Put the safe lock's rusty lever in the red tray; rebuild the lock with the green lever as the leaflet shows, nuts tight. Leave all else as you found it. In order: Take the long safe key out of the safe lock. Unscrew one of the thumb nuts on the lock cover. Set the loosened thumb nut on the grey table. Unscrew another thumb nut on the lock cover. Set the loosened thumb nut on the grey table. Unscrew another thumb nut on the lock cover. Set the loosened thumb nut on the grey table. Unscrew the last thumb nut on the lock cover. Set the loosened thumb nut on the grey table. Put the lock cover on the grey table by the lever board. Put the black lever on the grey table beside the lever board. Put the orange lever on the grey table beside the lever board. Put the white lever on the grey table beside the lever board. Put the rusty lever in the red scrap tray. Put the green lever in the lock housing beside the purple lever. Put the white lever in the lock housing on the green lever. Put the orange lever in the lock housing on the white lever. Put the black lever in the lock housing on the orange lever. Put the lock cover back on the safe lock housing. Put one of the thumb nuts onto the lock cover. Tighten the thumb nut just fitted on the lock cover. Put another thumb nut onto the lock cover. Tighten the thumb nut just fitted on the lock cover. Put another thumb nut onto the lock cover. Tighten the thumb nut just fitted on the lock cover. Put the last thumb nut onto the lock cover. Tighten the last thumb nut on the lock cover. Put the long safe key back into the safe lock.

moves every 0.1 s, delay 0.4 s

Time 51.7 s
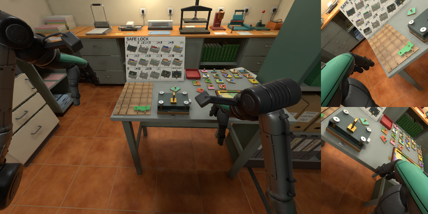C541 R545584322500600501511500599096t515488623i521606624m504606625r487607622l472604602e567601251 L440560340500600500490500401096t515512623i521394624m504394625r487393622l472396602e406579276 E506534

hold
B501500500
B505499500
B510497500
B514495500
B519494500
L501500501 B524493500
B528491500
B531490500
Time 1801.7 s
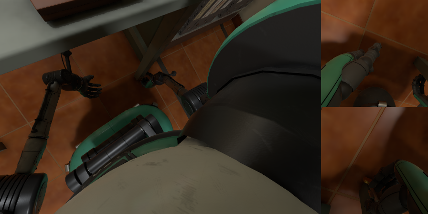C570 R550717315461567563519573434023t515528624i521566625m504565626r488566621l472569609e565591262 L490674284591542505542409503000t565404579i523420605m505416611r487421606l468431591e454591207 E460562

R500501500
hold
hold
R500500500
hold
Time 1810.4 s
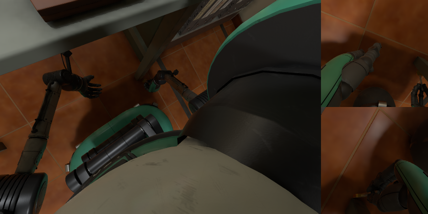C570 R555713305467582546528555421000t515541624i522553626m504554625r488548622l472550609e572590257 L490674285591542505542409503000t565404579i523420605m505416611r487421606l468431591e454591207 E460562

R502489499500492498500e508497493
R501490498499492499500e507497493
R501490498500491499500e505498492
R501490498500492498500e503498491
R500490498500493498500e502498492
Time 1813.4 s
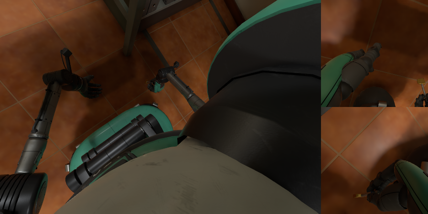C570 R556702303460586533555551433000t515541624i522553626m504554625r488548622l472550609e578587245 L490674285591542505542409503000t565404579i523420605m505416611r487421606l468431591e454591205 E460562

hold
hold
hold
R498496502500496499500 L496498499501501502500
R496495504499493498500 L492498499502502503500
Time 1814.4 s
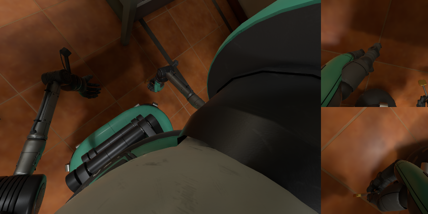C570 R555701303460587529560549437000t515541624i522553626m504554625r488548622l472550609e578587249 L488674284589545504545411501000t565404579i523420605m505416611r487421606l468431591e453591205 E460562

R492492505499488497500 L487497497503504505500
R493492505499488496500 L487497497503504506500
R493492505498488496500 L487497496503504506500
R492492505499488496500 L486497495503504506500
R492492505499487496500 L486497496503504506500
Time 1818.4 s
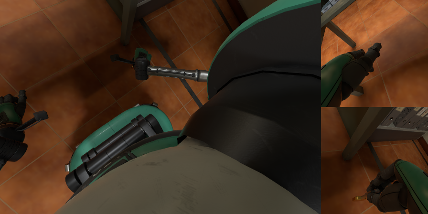C570 R525667316499600499517501599000t515542624i522554626m504554625r488548622l472550609e594575278 L423660251503600507567503426000t565404579i523420605m505416611r487422606l468431591e421570157 E460562

R495494500502487500500 L492499491503503505500
R496494500501487501500 L495499495
R497494500501487501500 L498500497500500501500
R497495499501487500500
R497495498501488500500
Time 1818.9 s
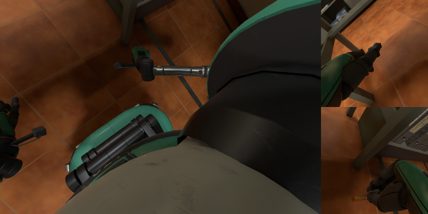C570 R523665316500600503490497599000t515542624i522554626m504554625r488548622l472550609e598570283 L417659245491599513559516421000t565404579i523420605m505416611r487422606l468431591e420565152 E460562

R497495499501488501500t502509497i499492497
R497495499501489501500
R497495500501489501500
R497495500501490501500
R498495500501490501500
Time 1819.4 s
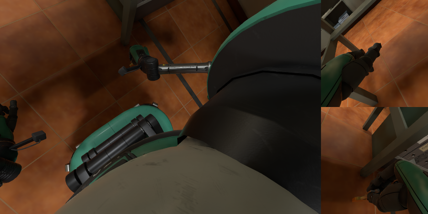C570 R521662316499600504467495594000t515542624i522554626m504554625r488548622l472550609e600565286 L416659244490599514559517421000t565404579i523420605m505416611r487422606l468431591e420565152 E460562

R498496499501490500500
R498496499501491500500
R497497499501492501500
R498498499500495501500
hold
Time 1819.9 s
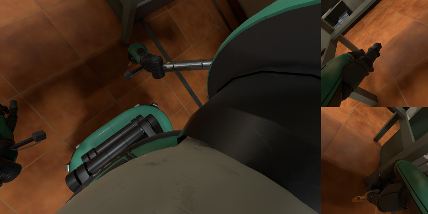C570 R520660316496600506449493586000t515542624i522553626m504554625r488548622l472550609e602561289 L416659244490599514559517421000t565404579i523420605m505416611r487422606l468431591e420565152 E460562

R500499500
hold
hold
hold
R500498500 L500498501
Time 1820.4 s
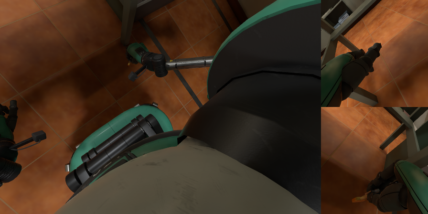C570 R519659316495600506442492581000t515542624i522553626m504554625r488548622l472550609e603560290 L416659244490599514559517421000t565404579i523420605m505416611r487422606l468431591e420565152 E460562

R500495501e500497498 L499494501e502496499
R500491501501500500500e501494492 L498489501501500501500e507493496
R500486501e501491488 L499485501e512490495
R500483500e501488487 L500483500e514488495
R499479501e501484486 L500479501e515484495
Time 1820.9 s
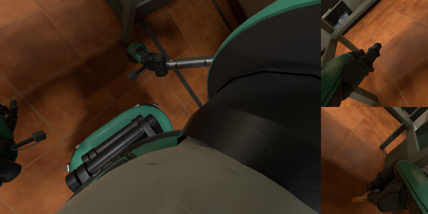C570 R519659316495600506442492581000t515542624i522553626m504554625r488548622l472550609e603559290 L416659245490599514559517421000t565404579i523420605m505416611r487422606l468431591e420565152 E460562

R500476500e501481486 L500476500e515481495
R500472500501500500500e502479486 L500473500e514479495
R500472500e502478487 L500473500500500500500e513479495
R500474500e501479488 L500474500e512479496
R500477500e500480489 L500477500e511480498
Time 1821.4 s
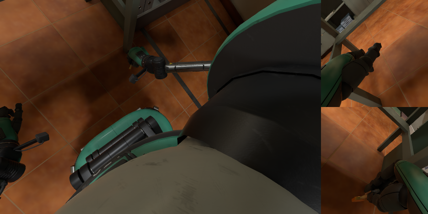C572 R514662322495600507440492580000t515542624i522553626m504554625r488548622l472550609e600564290 L412661248489598515560518422000t565404579i523420605m505416611r487422606l468431591e426569152 E460562

R500479500e499481490 L500479500e510480499
R500478500e499480490 L500479500e510480499
R500477500e500480491 L500478500e510479499
R500479499e499480491 L500479499e510480499
R500479500e499480491 L500479499e509480499
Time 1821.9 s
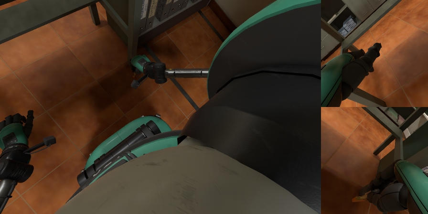C572 R507666328494600507439491578000t515542624i522553626m504554625r488548622l472550609e594571292 L407665253488598514561518423000t565404579i523420605m505416611r487422606l468431591e429576156 E460562

R500479500e499480491 L500479500e509480500
R500479500e499480492 L500480500e509480501
R501479499e499480492 L501479500e508480500
R501479499e499480493 L501479500e508480500
R500480500e499481493 L500479500e508480500
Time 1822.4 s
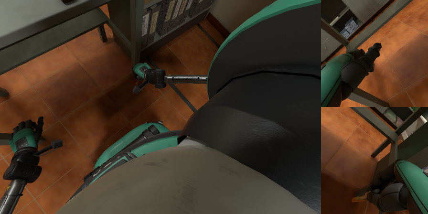C571 R501670334494600507438491578000t515542624i522553626m504554625r488548622l472550609e588576294 L402670257488598514562518424000t565404579i523420605m505416611r487422606l468431591e430581160 E460562

R500480500e498481493 L500481499e507481501
R501478500e499480493 L500479499e507480500
R500479499e499480493 L501479499e507480500
R500479499e499480493 L501479500e507480500
R500479499e499480494 L501479499e506480500
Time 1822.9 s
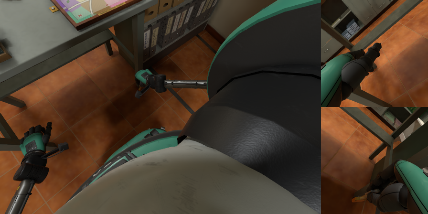C570 R496674339494600507437491577000t515542624i522553626m504554625r488548622l472550609e583580296 L398673262488598514563518425000t565404579i523420605m505416611r487422606l468431591e431585165 E460562

R500479500e499480494 L500479500e506480501
R500480499e498481494 L500480500e507481501
R501480500499500500500e499481494 L500481500e507481501
R501478500e500481494 L500479499e506480500
R500479500e499481494 L501480499e506480500
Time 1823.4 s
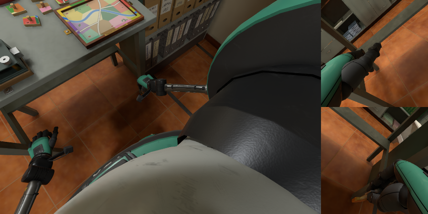C568 R492676343494600507436491577000t515542624i522553626m504554625r488548622l472550609e578583298 L394676265488598514563518425000t565404579i523420605m505416611r487422606l468431591e431588169 E460562

R500480499e498481494 L501480499e506481501
R501480499e499481494 L500480499e507481501
R501480499e499481494 L500480500e507481501
R501479499e498482493 L501479500500500499500e507481501
R500480500e497482493 L500481499e508481502
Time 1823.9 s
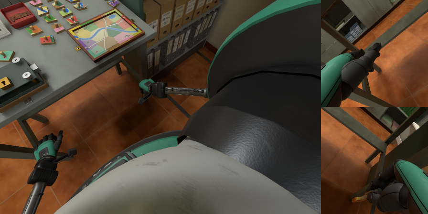C566 R489679347494600506436492577000t515542624i522553626m504554625r488548622l472550609e574586299 L391678269488598514564518425000t565404579i523420605m505416611r487422606l468431591e431590173 E460562

R500483500e495483492 L500484499e509482504
R500488499500500499500e495486492 L501488500499500500500e509486505
R501491499t502508498i498491497e497492493 L501491499e507491503
Re499498494 Le506497500
hold
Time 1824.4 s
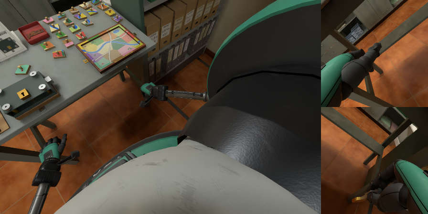C565 R486681350494600506436492576000t515542624i522553626m504554625r488548622l472550609e570589298 L389680271489598514564518425000t565404579i523420605m505416611r487422606l468431591e433593178 E460562

hold
hold
hold
hold
E509495
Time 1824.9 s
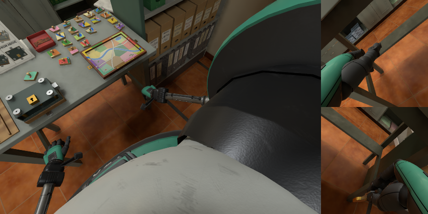C564 R486683351495600506436492576000t515541625i521553626m504554625r488548622l472550609e568592297 L388683272489599513564517425000t565404579i523420605m505416611r487422606l468431591e434595179 E460562

E532480
E565458
E596438
E615425
E616424
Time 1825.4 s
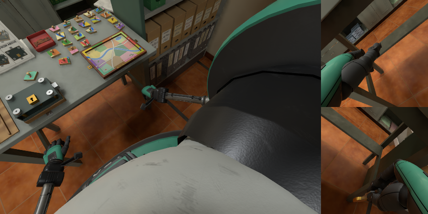C564 R488683351495600506437492577000t515541625i521553626m504554625r488548622l472550609e569592296 L389682274489599513563517424000t565404579i523420605m505416611r487422606l468431591e433596180 E461561

E599435
E566457
hold
hold
hold
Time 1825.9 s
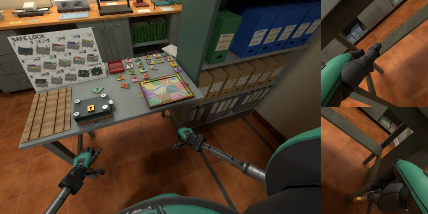C545 R547689337499600508483492598000t515541625i521553626m504554625r488548622l472550609e591598249 L423688319497599517518517403000t565404579i523420605m505416611r487422606l468431591e416601215 E490542

hold
hold
hold
R498495500 L500494500
R495490500 L500489500
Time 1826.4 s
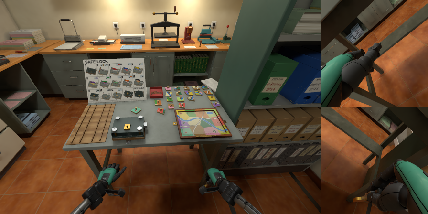C539 R565691327500600508500492600000t515541625i521553626m504554625r488548622l472550609e593600232 L440691329500599517501517401000t565404579i523420605m505416611r487422606l468431591e415604229 E500536

R493486500 L500485500
R493484500t502509497i499492497 L499484500
R493482501 L499481500
R492481501 L499478501
R489479500 L499474502
R487477500 L499472502
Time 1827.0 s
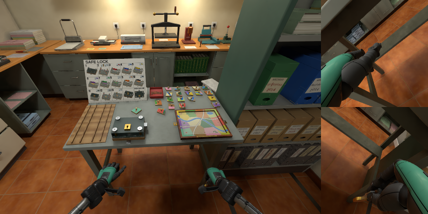C539 R563687327500600508500492600000t515541625i521553626m504554625r488548622l472550609e595599231 L440686330500599517501517401000t565404579i523420605m505416611r487422606l468431591e412602228 E500536

R487475501 L499471501
R488473501 L500470500
R487472501 L500468500
R486471500 L500467501
R485469500500500501500 L499466502
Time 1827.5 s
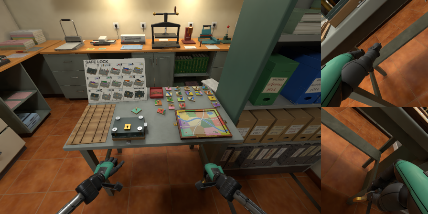C539 R557676327500600508500492600000t515541625i521553626m504554625r488548622l472550609e597598230 L439673330500598517501517402000t565404579i523420605m505416611r487422606l468431591e405598226 E500536

R484469500 L498465502
R484468501 L498463501e483484504
R484467502 L499463501
R485467503i500492497m500498500e500499511 L500463501
R485468503 L500463500
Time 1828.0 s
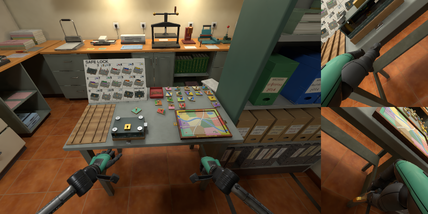C539 R550661327500600508500492600000t515541625i521553626m504554625r488548622l472550609e598597231 L439656331500598517501517402000t565404579i523420605m505416611r487422606l468431591e397592226 E500536

R484468502 L499462501500501500500
R483468501 L499463501
R484469501 L499464501
R485470501 L499466501
R486471501 L499467501
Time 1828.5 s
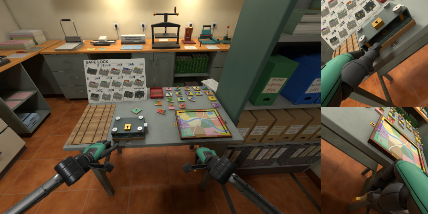C539 R542644328500600508501492600000t515541624i522553626m504554626r488548622l472550609e597598235 L438636331500598517501517402000t565404579i523420605m505416611r487422606l468431591e390585228 E500536

R486473500 L498467501
R487475500 L498469501
R488476500 L498472501e492488508
R489478501 L499474502e493489508
R490480501 L499477501
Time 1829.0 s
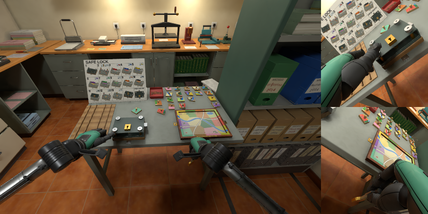C539 R534628329499600508501492600000t515541624i522553626m504554626r488548622l472550609e592600242 L438618331500598517500517402000t565404579i523420605m505416611r487422606l468431591e385579231 E500536

R492481501 L499479501
R493484501 L500482500
R494486501 L500485500
R495489501499500500500e497498510 L500488500
R497493500 L500492500
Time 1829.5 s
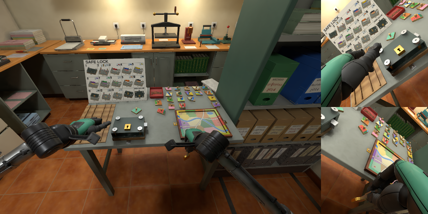C539 R528617329500600508501492600000t515541624i522553626m504554626r488548622l472550609e587601248 L437604332500598517500517402000t565404579i523420605m505416611r487422606l468431591e382573235 E500536

R499497500
hold
hold
hold
Rm500497498 B504501500
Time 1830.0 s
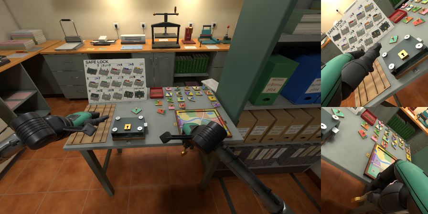C539 R525611329500600507500493600000t515541624i522553626m504554626r488548622l472550609e585600252 L437598332500598517500517402000t565404579i523420605m505416611r487422606l468431591e382572236 E500536

B510503500
B517505499
B523507499
B529509500
B534510500
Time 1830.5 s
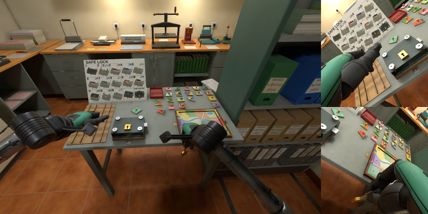C539 R525611330499600507500493600000t515541624i522553626m504554625r488548622l472550609e585600254 L437598332500598518500518402000t565404579i523420605m505416611r487422606l468431591e381572238 E500536

B538511499
B541512499
B543513500
B544513500
B543513499
